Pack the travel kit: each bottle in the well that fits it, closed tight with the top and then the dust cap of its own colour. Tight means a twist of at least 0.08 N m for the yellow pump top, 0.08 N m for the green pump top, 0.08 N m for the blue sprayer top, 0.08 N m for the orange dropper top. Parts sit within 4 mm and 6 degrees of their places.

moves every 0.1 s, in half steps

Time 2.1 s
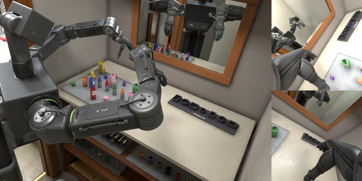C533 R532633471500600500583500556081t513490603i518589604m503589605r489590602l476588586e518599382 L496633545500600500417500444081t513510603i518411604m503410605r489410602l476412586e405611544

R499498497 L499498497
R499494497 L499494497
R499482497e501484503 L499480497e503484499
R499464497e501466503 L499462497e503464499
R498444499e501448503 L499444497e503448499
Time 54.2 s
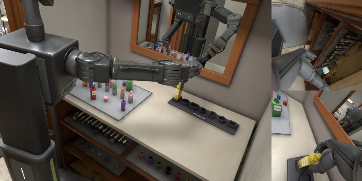C533 R578667528500600498480502598036t513515605i520564605m505563605r492534554l482534548e542603450 L394722485589478539475403502081t513510603i518411604m503410605r489410602l476412586e339650422

R494498505504430501500l500500501
Rr500500501
R496498499500490500500l501500501
hold
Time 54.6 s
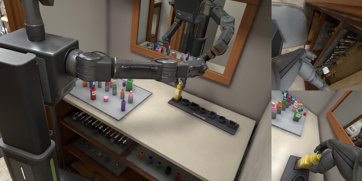C533 R577667529500600500451500587036t513515605i520564605m505563605r492534555l482533549e540606460 L394722485589478539475403503081t513510603i518411604m503410605r489410602l476412586e339650422

hold
Rt500503500i500498500m500498500l500499501
Rt500506500i500496500m500495500
Ri500496500
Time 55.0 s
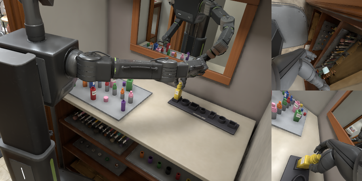C533 R577667529500600500451500587032t513518605i520562605m505561605r492534556l482533550e540606460 L394722485589478539475403503081t513510603i518411604m503410605r489410602l476412586e339650422

Rt500505500i500496500m500495500
Rt500505500i500496500m500495500
Rt500505500i500496500m500495500
R498498499500506500500t500500499i499496500m500501500
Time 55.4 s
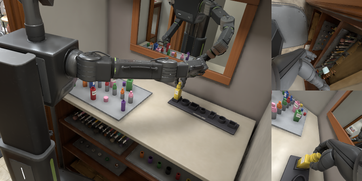C533 R577667529500600500451500587023t513521605i521558605m505556606r492534556l482533550e540606460 L394722485589478539475403502081t513510603i518411604m503410605r489410602l476412586e339650422

R499500497500542500500t500505498i499499500m500498499
R499500496498582499500t501512497i499497499m500495498r500500498l500501498e517470413
R497500495500610500500t501514497l501500498
R495498494503618499500t502514497i499495499m500494498r500500497l501500498
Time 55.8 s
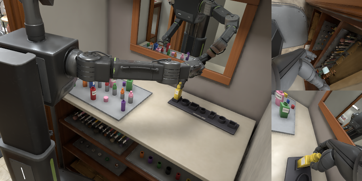C533 R578667529500600497484503599022t512523604i520558605m505556605r492534554l482533549e542603450 L394722485589478539475403502081t513510603i518411604m503410605r489410602l476412586e339650422

R494498498504616499500t502515496i499493499m499493498l501500498
R494498500504612499500t502515495i499492498m499492497r500500498
R495498503502614501500r500500498l500500498
R497498503503622499500r500500498l500500498
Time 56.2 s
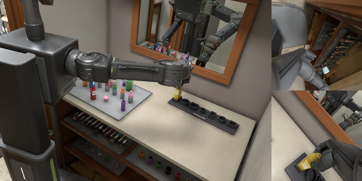C533 R578667528499600498539502592021t513524604i520558605m505556605r492534552l483533547e543599442 L394722485589478539475403502081t513510603i518411604m503410605r489410602l476412586e339650422

R499496502503630499500r500500498
R499496502501634496500
R500496500501636496500r500500498l500501498e492492584 Le500502500
R499496502499636496500
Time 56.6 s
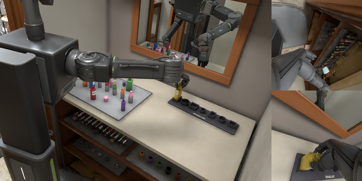C533 R578667528498600500593502536021t513524604i520557605m505556605r492534550l482533544e543598449 L394722485589478539475403502081t513510603i518411604m503410605r489410602l476412586e339650422

R498496499499620497500e480488603
R498496499497582497500r500501499l500501499
R496496499
hold
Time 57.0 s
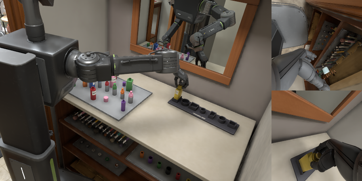C533 R578667529500600501599500483021t513524604i520557605m505556605r492534548l482535543e540597462 L394722485589478539475403503081t513510603i518411604m503410605r489410602l476412586e339650422

hold
Rt501515496r500501499
Rt501513496i499494498m500494498
R498498499500494500500t500505499i500497499m500497499
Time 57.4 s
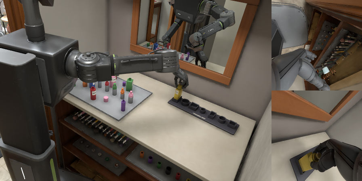C533 R578667529500600500598500482021t512524604i520558605m505556605r492535547l482535543e540597463 L394722485589478539475403503081t513510603i518411604m503410605r489410602l476412586e339650422

R498498499500484500500t500499500i500501500m500501500r500499501
R499498497500452500500i500501500
R499498497500418500500t500499500i500502500m500502500
R499498497500388500500t500498500i500502500m500502500
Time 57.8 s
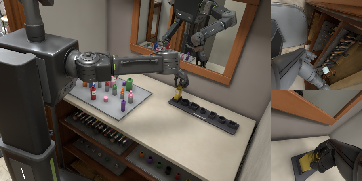C533 R578667529500600500600500503025t513521604i520559605m504558605r492534548l482535543e541597457 L394722485589478539475403503081t513510603i518411604m503410605r489410602l476412586e339650422

R497498497502374501500t500495500i500504500m500505500
R497498497502370501500t500494500i500504500r500500503l500499501e507504418 Le500500500
R496498499502370501500i500502500m501504500l500498504
R498496499502374501500l500499503
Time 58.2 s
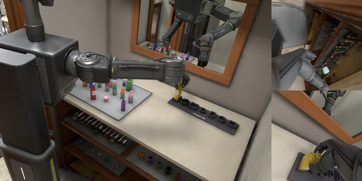C533 R577667528499600499580502560034t512517604i520563605m505562605r492534550l482534543e543598444 L394722485589478539475403502081t513510603i518411604m503410605r489410602l476412586e339650422

R498494499504380501500r500500504l501498503
R502494501504382499500l501500504
R501494503504382499500r500500504
R501494504504378499500
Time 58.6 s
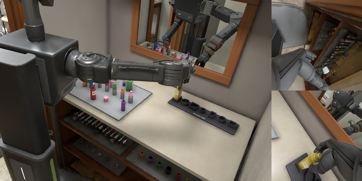C533 R578667528500600497516503599036t512515604i520563605m505564605r492534554l482533549e543600444 L394722485589478539475403502081t513510603i518411604m503410605r489410602l476412586e339650422

R499494504504374501500l500500501
R497496503506388502500
R495496503506424502500
hold
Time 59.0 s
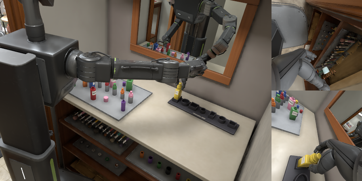C533 R578667529500600500456500590036t512515604i520563605m505564605r492534556l482533550e541605457 L394722485589478539475403503081t513510603i518411604m503410605r489410602l476412586e339650422

hold
hold
hold
hold
